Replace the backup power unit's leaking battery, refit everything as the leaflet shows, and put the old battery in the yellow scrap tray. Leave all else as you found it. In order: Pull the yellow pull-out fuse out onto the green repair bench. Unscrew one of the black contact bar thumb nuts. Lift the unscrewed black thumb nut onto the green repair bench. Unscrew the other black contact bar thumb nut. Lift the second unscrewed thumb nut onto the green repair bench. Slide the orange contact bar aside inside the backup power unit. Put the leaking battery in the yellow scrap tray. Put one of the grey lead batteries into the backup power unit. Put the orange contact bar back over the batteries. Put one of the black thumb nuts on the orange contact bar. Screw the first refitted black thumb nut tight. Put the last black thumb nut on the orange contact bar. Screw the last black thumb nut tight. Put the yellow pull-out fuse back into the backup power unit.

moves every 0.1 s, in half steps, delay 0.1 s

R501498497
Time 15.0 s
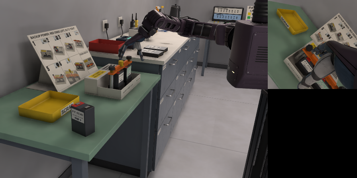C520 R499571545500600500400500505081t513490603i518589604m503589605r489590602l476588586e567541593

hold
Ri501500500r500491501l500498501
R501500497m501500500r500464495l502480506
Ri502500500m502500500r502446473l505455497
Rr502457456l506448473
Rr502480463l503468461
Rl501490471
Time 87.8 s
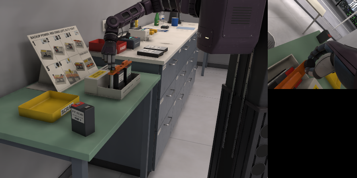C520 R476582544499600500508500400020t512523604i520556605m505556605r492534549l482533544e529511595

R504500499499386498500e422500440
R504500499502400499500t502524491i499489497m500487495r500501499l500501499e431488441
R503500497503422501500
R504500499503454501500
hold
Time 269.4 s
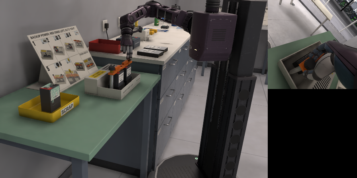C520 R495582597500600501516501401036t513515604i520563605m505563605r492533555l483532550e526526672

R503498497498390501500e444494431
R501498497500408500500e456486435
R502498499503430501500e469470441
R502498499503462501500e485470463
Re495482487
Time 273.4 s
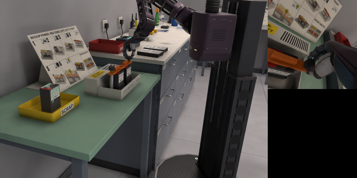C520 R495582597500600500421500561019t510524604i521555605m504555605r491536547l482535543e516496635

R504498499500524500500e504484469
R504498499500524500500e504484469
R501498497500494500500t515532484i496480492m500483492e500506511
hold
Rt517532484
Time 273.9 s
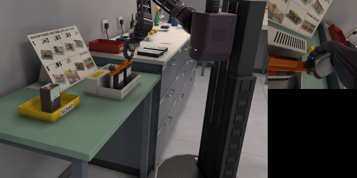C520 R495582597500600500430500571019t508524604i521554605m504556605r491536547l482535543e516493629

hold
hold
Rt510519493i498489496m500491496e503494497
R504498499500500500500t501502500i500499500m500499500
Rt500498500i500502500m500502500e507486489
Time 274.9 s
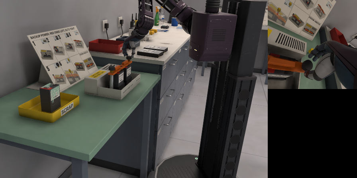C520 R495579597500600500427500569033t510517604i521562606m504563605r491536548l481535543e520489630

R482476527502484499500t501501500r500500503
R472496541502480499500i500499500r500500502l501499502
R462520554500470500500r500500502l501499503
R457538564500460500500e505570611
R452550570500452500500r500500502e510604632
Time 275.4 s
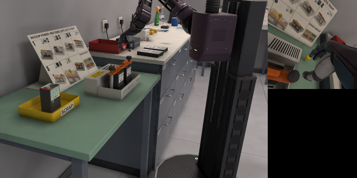C520 R489574606501600500417501555040t512513604i520565606m505566605r492534553l482533548e525490645

R450556570499448503500e526616629
R453562565501450502500e535616606
R460564554501456502500e534606579
R468564541501466502500e527590554
R478560529501476502500e518568534
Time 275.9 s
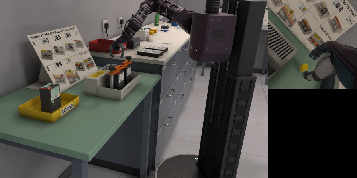C520 R477589623501600500401501515040t512513604i520565606m505566605r492534555l482533550e531518673

R490550514501486502500e509552520
R498536507499494503500e506536511
R503520501499498503500e505520507
hold
hold
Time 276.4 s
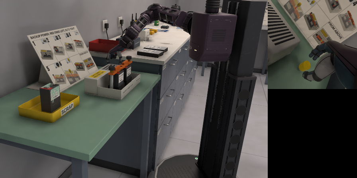C520 R474601628500600500400500503040t512513604i520565606m505566605r492534555l482533550e533530678

hold
R497516499
R496534501e496524499
R496536501e496528499
R500526500e498520501
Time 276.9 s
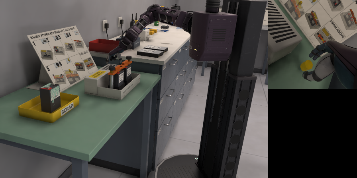C520 R473604628500600500400500503040t512513604i520565606m505566605r492534555l482533550e532532678

R501512497500500500500e497510499
hold
hold
hold
R501500497t500505500i500494500m500495500
R503500497
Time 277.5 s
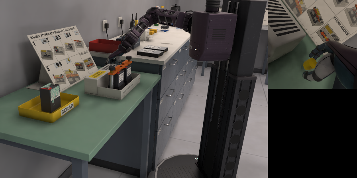C520 R473608628500600500400500503040t512513604i520565606m505566605r492534555l482533550e531534678

R503498497i500494500m500495500e506510506
Rt500504500i500493500m500495500e506512506
Ri500494500m500495500
Rt500504500i500493500m500495500
R502500499t500504500i500493500m500495500e506510504
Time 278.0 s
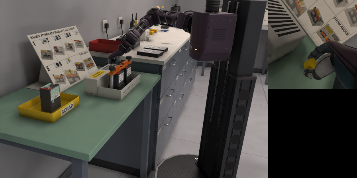C520 R473608628500600500400500503025t513519604i520555606m505558605r492534555l482533550e532536678

Rt500499500i500498499m500495500e506512506
Rm500495500
Rm500494500
Rt501508499i499496499m500498499
Rt502520495i498490497m500494496r500500498l500500499
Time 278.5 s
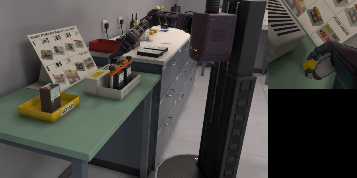C520 R473608628500600500400500503022t512518604i520552605m505551606r492534555l482533550e533537679

Rt503530490i498486496m499490494l500500498
R501496497t502527490i498486495m499489494r500500498l501500498
R502484499t502521494i498488496m500491496r500500498l501500498
R502468499t502520494r500500498l501500498
R504448494500502500500r500500498l500500498
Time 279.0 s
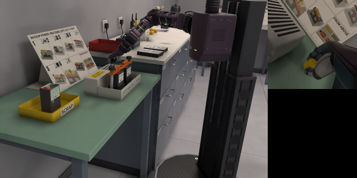C520 R473607628500600500400500503017t512521604i520551606m504551605r492534553l483533548e533537679

R508434487500506500500r500500498l500500498
R510422467500508500500
R510418450502510499500t503523492i498487495m499490495r500500498l500500498e476460479
R514422430502512499500t503526490i497485494m499488494r500501498e457452462
R518432418500514500500t503529489i497484494m499487494l500501499e449442446
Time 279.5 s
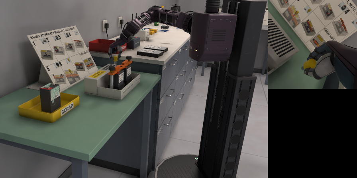C520 R475589622500600500400500508018t512521604i520551606m505551605r492534550l482533545e532531678

R522444405499514498500t503528489i497484493r500501498l500501499e443426427
R525452400500514500500e446410406
R526456398500514500500t504528489r500501499l500501499e455402391
R524460398502514499500e471402381
R523462401502514499500e486404376
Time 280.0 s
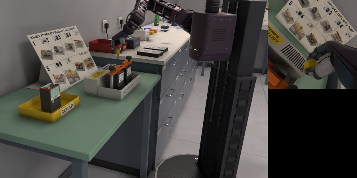C520 R480575598500600500402500521017t512522604i521550605m505551605r492535548l482534543e518511657

R525468407500512500500e502414379
R524478417500510500500e512430390
R521492431500508500500e509458410
R514510449e497488437
R507524466498502501500e487508458
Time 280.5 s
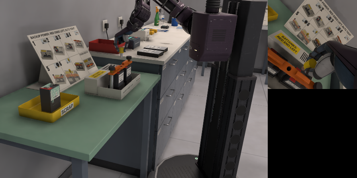C520 R486569576500600501405500531017t512522604i521550605m505551605r492535547l482535543e518491626

R502532482t504525491i497486494m500489494r500501499e487516475
R502530493t504520494i497488495m500491496l500501500
R503518497
hold
hold
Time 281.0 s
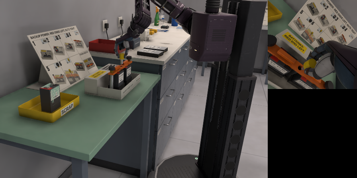C520 R486575571500600500405500532017t512521604i521550605m505552605r492536547l482535543e515494620

hold
R501500497497500499500
R499502498496500499500
R497502499494500500500
R497502499492500501500
R499504498494500500500
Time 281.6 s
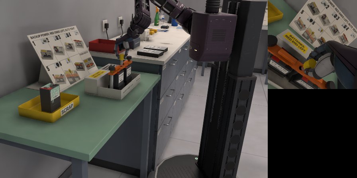C520 R486576571500600497405501532017t512521604i520550605m505551605r492536547l482536543e514495621

R501506497
R501508497
R501510497
R502510499
R502510499
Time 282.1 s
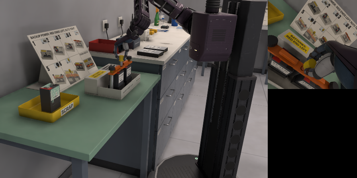C520 R486578571500600494405502532017t512521604i520550605m505551605r492536547l482536543e513496622

R501510497
R501510497m500492497
R501510497
R501510497
R501512497t503522493i497487495
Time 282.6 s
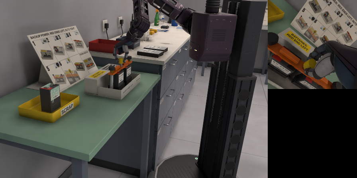C520 R485580571500600494405502532017t512521604i520550605m506551605r492536547l482536543e512498621

R503516497t504525491i497485494m499490496
R501500497t504527490i497484493m499489495
Rt505528489i497483493m499488495
hold
hold
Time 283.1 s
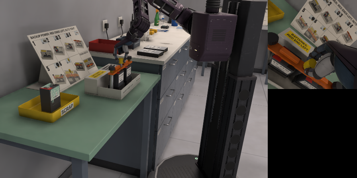C520 R485580571500600494405502532017t512522604i521550605m505551605r492536547l482536543e512498621

hold
hold
R501500496
R502498495
R503496497
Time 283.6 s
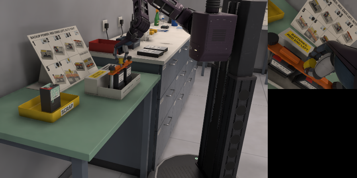C520 R485580570500600494405502532016t513522604i522550605m506552605r492536547l482536543e512498621

R502496499503500501500t504520493i495486494m499491496
R502498499506500504500t504519494i495487494
Rm500492496
R503504497503500501500m500493497
R502508499
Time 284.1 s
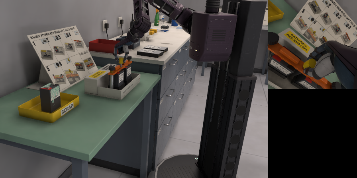C520 R485580570499600497405500532018t514521604i520551605m505551605r492536547l482536543e512498620

R503510501t501521494i498486495
R503514501t501523492i498485494m500492497
R503518501t501526491i497483493m500491496
R502500499t502528489i496482492m500489495
Rt502528489i497485494m499487493
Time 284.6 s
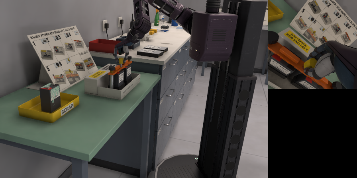C520 R486581571498600497405499532017t514522604i519551605m505551605r492536547l482536543e512498620

hold
Rm500488494
hold
hold
R502500499
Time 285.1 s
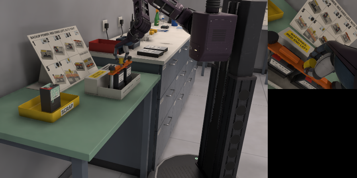C520 R486580571499600497405500532017t514522604i520551605m505551605r492536547l482536543e512498620

R502496499
R501494497503500501500
R501494496504500505500t502523493i498488496m498489495
R502498495504500505500t502520494i498489497m498491496
R503504497503500503500i498489496
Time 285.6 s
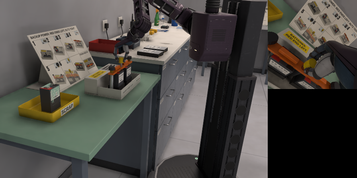C520 R485580571497600499405497532017t513522604i521551605m505552605r492536547l482536543e512498619

R501508497
R501510497
R501510497
R501510497
R502510499
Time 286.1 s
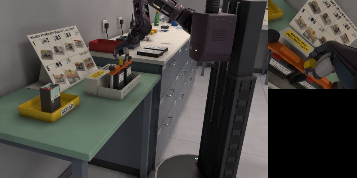C520 R485582570496600500405496532017t513522604i521551605m504551605r492536547l482536543e512499617

R502508499
R504506499
R504504499
R502504499
R502506499t503522493i497488496m501490496
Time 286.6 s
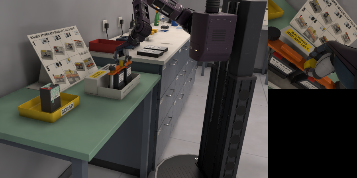C520 R486584571496600500405496532017t513522604i521551605m504551605r492536547l482536543e511500617

R502506499t503525491i496487495m501489495
Rt504527490i496485494m500488494
R504506499t504528489i497484493m499487493
hold
hold
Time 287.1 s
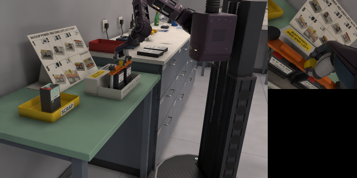C520 R486584571496600500405496532017t513522604i521551605m505552605r492536547l482536543e511500617

R501500497
hold
R501500497
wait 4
Ri495484493m500487494
hold
Rt502516495i497490497m500493497
R503504497t501502500i501498500m500499500
R503506497t501498500i501501500m500502500
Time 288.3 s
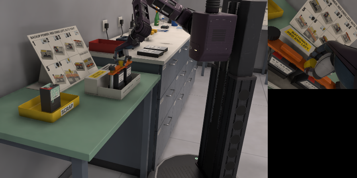C520 R485584571496600500405497532017t513522604i520552606m505552605r492536547l482536543e511500617

R502506499t501496500i502503500m500503500
R502496499t500492500i501511499m500509500r500500501l500500501
R502478499t499487500i501518499m500516500r500499504l500499502e511482502
R506462498t499492500i498513499m500512500r500497504l501498505e523462498
R512454498t499497500i498506500m501506500r500499504l500499503e529454498
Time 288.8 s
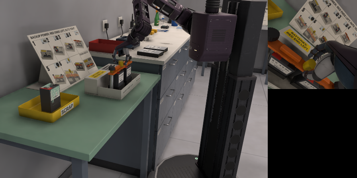C520 R485582571496600500405497532041t513512604i522566605m505565605r492536549l481535544e511499617

R523448494r500500502l500499504e530456500
R538440487r500500502l500499503e535454498
R552434480e552440484
R562434472r500500502e558438478
R563438469r500500502e550452480
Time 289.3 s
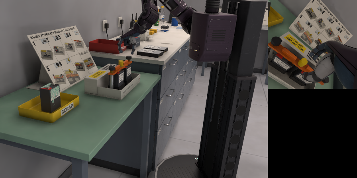C520 R494567568496600500405496532045t513511604i520568605m506568605r492534553l482533549e521486616

R557452476e538466489
R545464484
R534472488r500499501
R523482492e523482494
Re517486494
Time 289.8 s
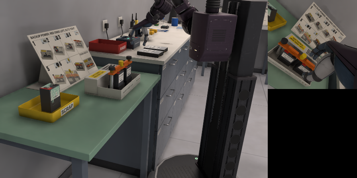C520 R507556563496600500405496532045t513511604i520568605m506568605r492534555l482533550e531477613

hold
hold
hold
hold
hold
